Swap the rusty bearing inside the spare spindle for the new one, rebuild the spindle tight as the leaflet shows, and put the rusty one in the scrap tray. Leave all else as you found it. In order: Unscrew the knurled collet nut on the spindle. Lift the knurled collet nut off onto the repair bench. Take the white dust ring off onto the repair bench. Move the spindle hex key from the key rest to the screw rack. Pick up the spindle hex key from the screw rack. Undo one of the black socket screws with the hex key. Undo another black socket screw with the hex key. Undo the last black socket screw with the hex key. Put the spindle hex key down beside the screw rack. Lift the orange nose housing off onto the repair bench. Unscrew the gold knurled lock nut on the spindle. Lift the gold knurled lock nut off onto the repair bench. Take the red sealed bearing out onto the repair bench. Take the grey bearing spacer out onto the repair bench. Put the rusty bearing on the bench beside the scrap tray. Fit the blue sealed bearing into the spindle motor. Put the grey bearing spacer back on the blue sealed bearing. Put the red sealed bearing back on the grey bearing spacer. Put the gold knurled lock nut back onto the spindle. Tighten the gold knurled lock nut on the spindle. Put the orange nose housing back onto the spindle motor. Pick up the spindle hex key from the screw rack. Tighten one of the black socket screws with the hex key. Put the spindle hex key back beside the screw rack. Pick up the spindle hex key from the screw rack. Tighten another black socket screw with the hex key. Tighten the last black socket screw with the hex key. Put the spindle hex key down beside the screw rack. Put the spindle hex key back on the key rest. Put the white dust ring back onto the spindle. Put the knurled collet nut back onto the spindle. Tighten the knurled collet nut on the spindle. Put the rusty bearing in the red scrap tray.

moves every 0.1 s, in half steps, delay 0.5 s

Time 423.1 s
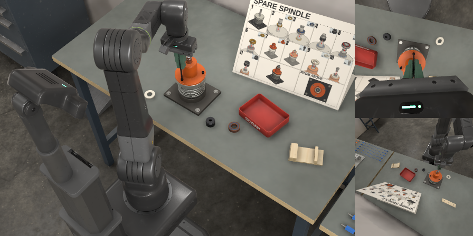C551 R480791537500600500414500552004e448694459

R498502494500620500500
R496502495500620500500
R496502495500620500500
R495502497501620502500
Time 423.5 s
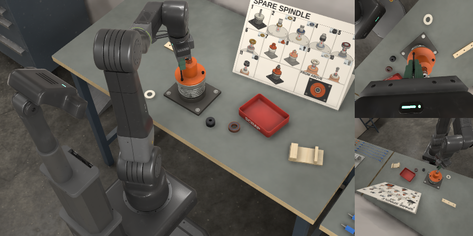C551 R480791536500600500486500599004e448694458

R496502498500612500500
R497502500500570500500
R499502498500526500500
hold
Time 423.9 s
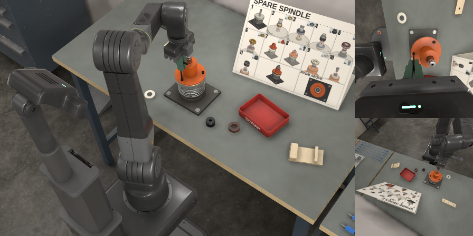C551 R480791535500600500567500574004e448694457

hold
R500494500
R500488500500492500500
R503488500500450500500
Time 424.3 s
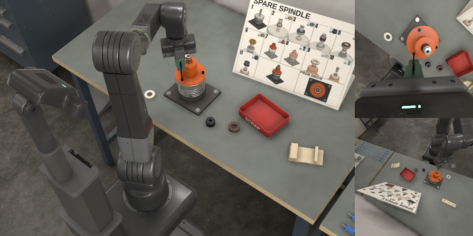C551 R479791535500600500600500510004e448694457

R504494499501406502500
R504500502500386500500
R504500502500384500500
R503500503500382500500
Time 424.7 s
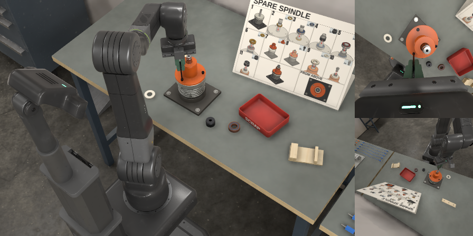C551 R479791535500600500600500508004e448694457

R503500503500382500500
R501500504500382500500
R500498503500382500500
R500498503500382500500
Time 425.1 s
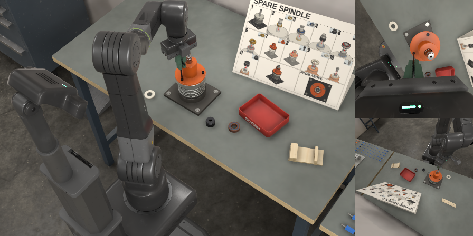C551 R480790535500600500580500561004e448694456

R498498504500380500500
R497500503500380500500
R496500501500382500500
R496500501500382500500
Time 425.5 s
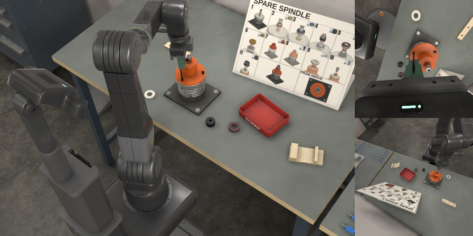C551 R480790536500600500515500599004e448694458

R496498501500382500500
R496498498500382500500
R496500498500382500500
R496500498500382500500
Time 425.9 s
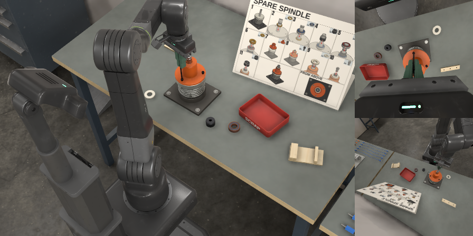C551 R480790537500600500425500566004e448694458

R496500495500382500500
R498498494500380500500
R498498494500380500500
R498500494500382500500
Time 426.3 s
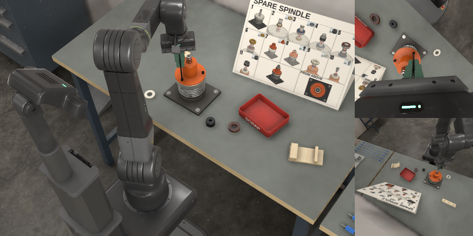C551 R479790537500600500400500496004e448694458

R499500493500382500500
R500500494500382500500
R502500496500390500500
R502500496501430502500
